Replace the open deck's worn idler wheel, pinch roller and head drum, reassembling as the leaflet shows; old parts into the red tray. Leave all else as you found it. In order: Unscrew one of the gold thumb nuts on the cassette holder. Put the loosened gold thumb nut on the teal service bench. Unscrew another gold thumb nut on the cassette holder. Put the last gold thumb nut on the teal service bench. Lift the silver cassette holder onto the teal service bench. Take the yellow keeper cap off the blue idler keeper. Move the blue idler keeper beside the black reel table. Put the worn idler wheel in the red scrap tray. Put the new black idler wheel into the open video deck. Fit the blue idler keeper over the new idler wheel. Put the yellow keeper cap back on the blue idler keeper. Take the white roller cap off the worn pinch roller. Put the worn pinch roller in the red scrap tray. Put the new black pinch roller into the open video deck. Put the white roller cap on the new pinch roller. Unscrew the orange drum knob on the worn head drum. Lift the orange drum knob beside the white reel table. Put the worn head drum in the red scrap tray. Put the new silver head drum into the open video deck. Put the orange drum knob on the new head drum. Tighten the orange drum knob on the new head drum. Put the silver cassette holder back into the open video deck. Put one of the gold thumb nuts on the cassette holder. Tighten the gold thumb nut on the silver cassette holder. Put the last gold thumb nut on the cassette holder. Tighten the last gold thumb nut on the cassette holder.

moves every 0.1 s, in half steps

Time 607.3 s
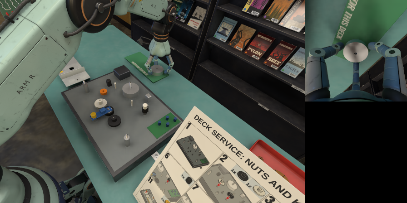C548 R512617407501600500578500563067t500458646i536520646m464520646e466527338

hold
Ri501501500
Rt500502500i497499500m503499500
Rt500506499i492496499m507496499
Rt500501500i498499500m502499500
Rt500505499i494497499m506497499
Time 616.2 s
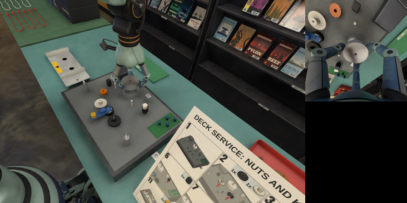C548 R486597360500600500577500563057t500461646i532518646m471517646e443487300

Rm505495499
hold
hold
Rt500508498i493493498m504497498
Rt500507499i495494499m503497499
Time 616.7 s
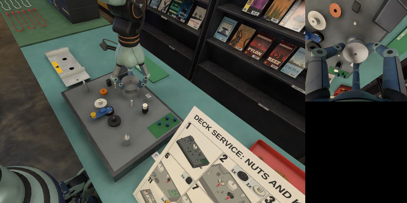C548 R486597360500600500577500563057t500461646i532518646m470517646e443487300

Rt500506499i495495499m502498499
R502502500i496495499
Rt500505499i496496499m501498500
R500504500
R500506500
R500506500
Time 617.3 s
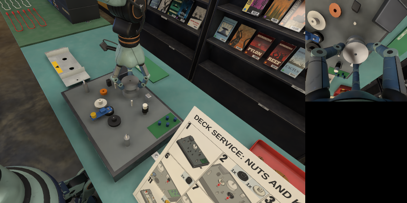C548 R486597360500600500577500563058t500461646i532518646m470517646e443487301

R500506500i496497499m501499499
R500508500
hold
R500502500i496496499m502500500
R500502500
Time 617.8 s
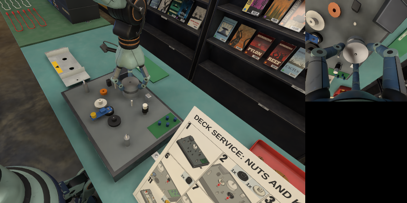C548 R486599360500600500577500563058t500461646i532519646m469517646e444488301

R500502500t500504499
R500502500
R500502500
R500504500
hold
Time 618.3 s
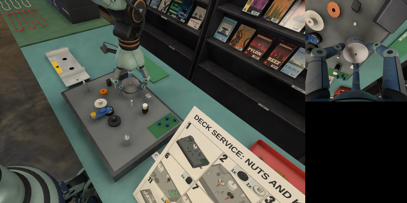C548 R486599360500600500577500563058t500461646i532519646m469518646e444488301

R500502500
R502502500
R502504500
R500504500
R500504500
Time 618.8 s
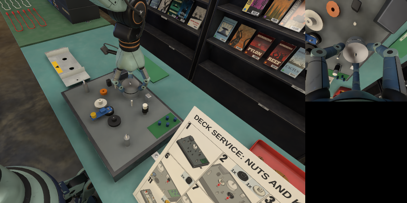C548 R486600359500600500577500563058t500461646i532518646m470518646e444488302

hold
R500502500
R500504500
R500504500
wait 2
Rt500503500i498498500m501499500
Rt500501500i499499500m500499500
Rt500498500i501501500m499501500
R500502500t500496500i503502500m497502500
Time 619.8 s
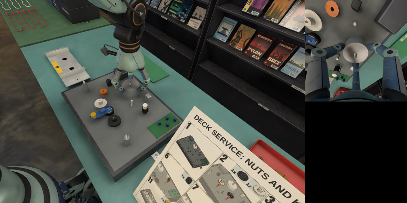C548 R486601359500600500577500563060t500460647i533519647m469518646e444488302

Rt500496500i504502500m496502500
Rt500498500i504502500m496502500
Rm496502500
hold
hold
hold
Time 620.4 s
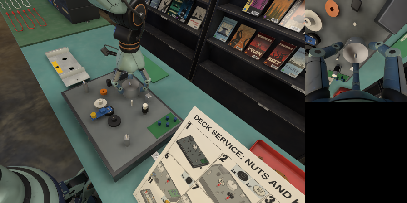C548 R486601359500600500577500563069t500457647i537521647m464521646e445488302

hold
hold
R498492500
R498482500
R500474500
R502472500
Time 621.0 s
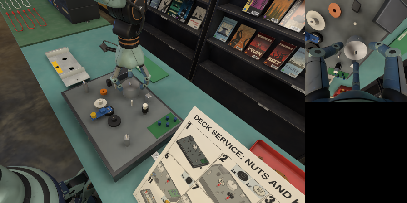C548 R486597359500600500577500563070t500457647i537521647m464521646e443487301

R500476500
R498480500t500504500i497498500m502499500
R490480499i495497500m504498500
R482478499t500504500i496498500
R468484498t500505500i496498500m504498500
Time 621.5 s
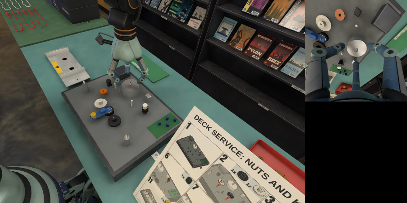C548 R483591359500600500577500563062t500461647i533519647m467519646e441486298

R456494495t500504499i496498499
R452500495t500504500i496498500m503498500
R452500495t500505500i496497500m504498500
R452500497i496498500
R452500497t500505500i496498500m503498500
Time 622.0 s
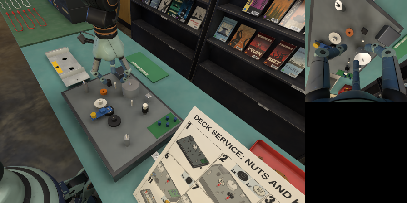C548 R470591358501600500577500563049t500468646i528516646m471517646e436483293

R452502495t500505500i496498500m503498500
R453508493t500505500i496498500m503498500
R468522496t500504500i496498500m503498500
R480534499t500503500i497498500m503498500
R490540499m503498500
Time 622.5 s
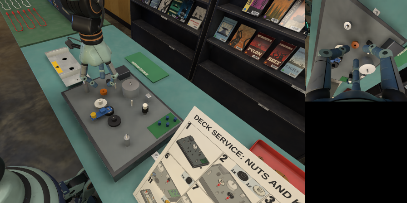C548 R461597357500600500577500563038t500474646i522513646m475514646e434483291

R496536498t500502500i498499500m502499500
R500526498t500504499i495497499m504498499
R500516500t500501500i498499500m501499500
Rt500499500i501501500
Rm500500501
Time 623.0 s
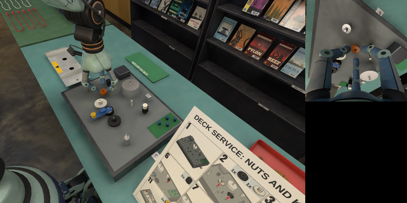C548 R461602357500600500577500563033t500476646i520512646m478513646e436484295

hold
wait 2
R500504498
R500510498
R502512498
R502510500
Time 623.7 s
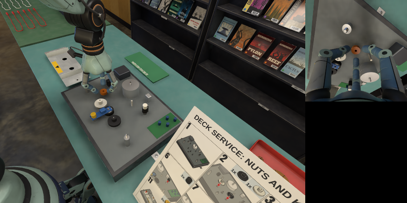C548 R461603357500600500577500563035t500475646i522513646m478513647e436484295

R500510500
R500510498
R500508498
R500506500
R500506500
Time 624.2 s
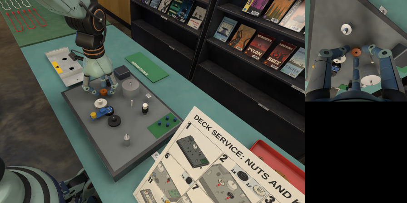C548 R461606356500600500577500563035t500475646i522513646m478513647e437485297

R500506500
R500504500
R500504500
hold
R500504500
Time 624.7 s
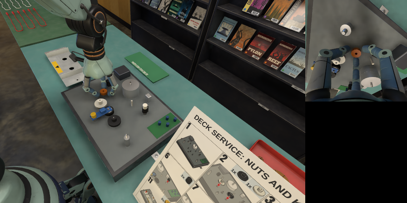C548 R461607357500600500577500563035t500475646i522513646m478513647e437485298

hold
R500504502
hold
R500500500
hold
Rm500501500
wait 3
Rt500502500i498499500m502499500
Rt500503499i497498499m504498499
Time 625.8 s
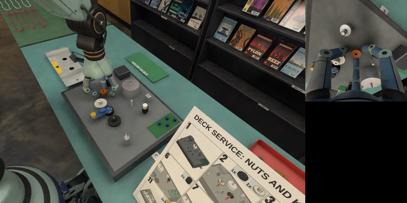C548 R461607357500600500577500563034t500475646i522513646m478513646e437485298

Rt500504499i494496498m506496498
Rt500504499m506496498
Ri497498499m503498499
Rt500499501i502501501m499501501
Rt500501500i498499500m502499500
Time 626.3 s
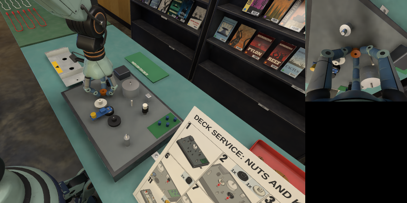C548 R461607357500600500577500563024t500479646i517510645m484509645e437485298

Rt500502499i497498499m503498499
Rt500504499i496498499m504498499
hold
Ri497498499m503498499
Ri496498499m504497498
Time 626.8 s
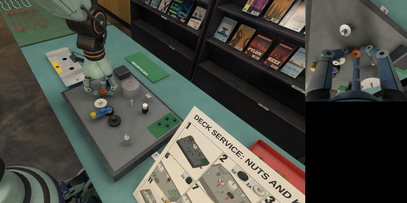C548 R461607357500600500577500563022t500480646i516509645m485509645e437485298

hold
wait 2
Rt500503499
hold
hold
R500496500
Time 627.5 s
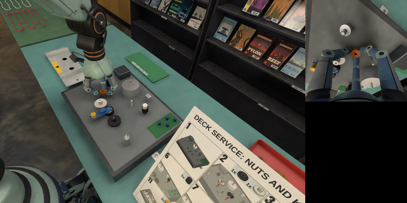C548 R461607357500600500577500563021t500480646i516509645m485509645e437485298

R500492500
R500490500
R500488500
R498492500
hold
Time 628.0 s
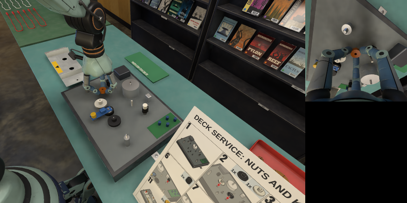C548 R461605357500600500577500563021t500480646i516509645m485509645e437484296

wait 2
R500498500
R500494500
R500488500
R502484500
R502480498
